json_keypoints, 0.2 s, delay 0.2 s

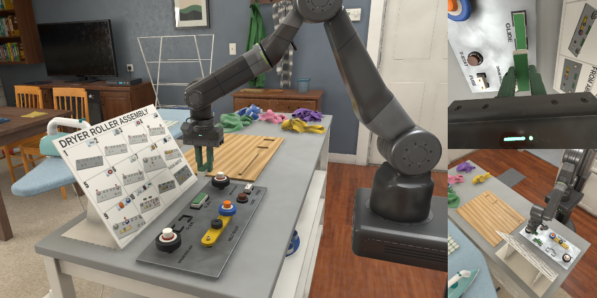R 596 84 107, 0 0 -100, 100 2 0, 21. Base. Camera 192 924 484, 36 -88 -33, -93 -36 -4
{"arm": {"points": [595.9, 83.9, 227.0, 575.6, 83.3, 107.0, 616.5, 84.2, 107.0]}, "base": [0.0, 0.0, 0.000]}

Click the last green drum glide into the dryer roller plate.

{"arm": {"points": [595.7, 83.7, 227.1, 585.9, 83.5, 107.1, 605.9, 84.0, 107.1]}, "base": [-2.6, 99.4, 0.000]}
